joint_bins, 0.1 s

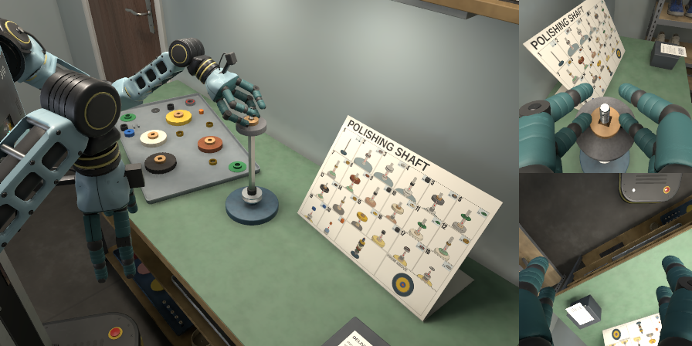R joints 49 82 -22 127 -77 115 135, 339 -333 352, 0 0 -100, 0 100 0, 112, tips 19 -66 131, 19 66 131, -19 66 131, -19 -66 131. L joints 35 18 -18 101 49 -69 75, 620 80 304, 62 -60 -50, -70 -72 0, 25, tips 19 21 131, 19 -20 131, -19 -23 132, -19 23 131. Torso joints 744. Base. Camera 453 -816 812, 16 78 -60, 98 -20 0

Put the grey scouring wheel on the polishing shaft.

128 128 128 128 128 128 128 255 128 128 128 128 128 128 128 128 128 128 128 128 120 128 127 124 128 138 121 58 128 128 128 128 128 128 128 128 128 128 128 127 128 128 128 128
